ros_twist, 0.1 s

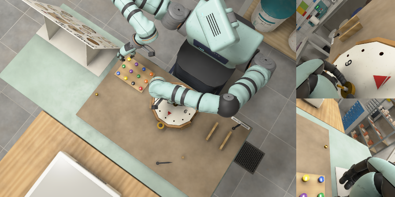R 402 -299 143, 0 0 -100, 76 -65 0, 24, tips 12 21 105, 18 57 105, 3 58 106. L 432 1 46, 0 0 -100, 41 -91 0, 11, tips 14 -22 91, 16 -54 91, 5 -38 52. Base. Camera 753 43 1289, -21 -13 -97, -57 82 1

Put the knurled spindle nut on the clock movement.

right_twist: {linear: {x: 0.000, y: 0.000, z: 0.000}, angular: {x: 0.00, y: 0.00, z: 0.00}}
right_gripper: {position: 0.024}
right_thumb: {thumb_x: 0.000, thumb_y: 0.000, thumb_z: 0.000}
right_index: {index_x: 0.000, index_y: 0.000, index_z: 0.000}
right_middle: {middle_x: 0.000, middle_y: 0.000, middle_z: 0.000}
left_twist: {linear: {x: 0.003, y: 0.006, z: -0.001}, angular: {x: 0.01, y: 0.00, z: -2.00}}
left_gripper: {position: 0.000}
left_thumb: {thumb_x: 0.000, thumb_y: 0.000, thumb_z: 0.000}
left_index: {index_x: 0.000, index_y: 0.000, index_z: 0.000}
left_middle: {middle_x: 0.000, middle_y: 0.000, middle_z: 0.000}
cmd_vel: {linear: {x: 0.000, y: 0.000}, angular: {z: 0.00}}
